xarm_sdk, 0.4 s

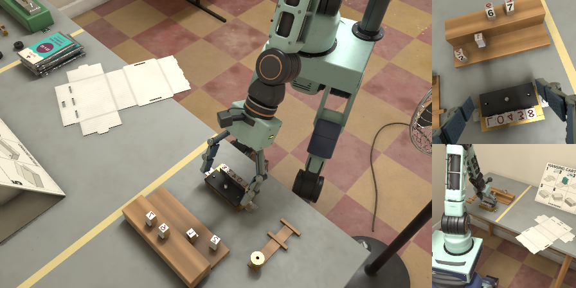R 524 -16 855, 48 -13 -87, -28 -96 0, 108. Base. Camera 918 164 1557, -54 -28 -79, -46 89 0
arm.set_servo_cartesian([524.0, -16.0, 854.8, -179.7, -29.7, -16.4])
arm.set_gripper_position(667)
base.move(0.0, 0.0, 0.0)

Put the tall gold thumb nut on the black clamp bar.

arm.set_servo_cartesian([537.4, -0.9, 868.2, -176.0, -32.0, -2.9])
base.move(0.2, 0.0, 0.0)
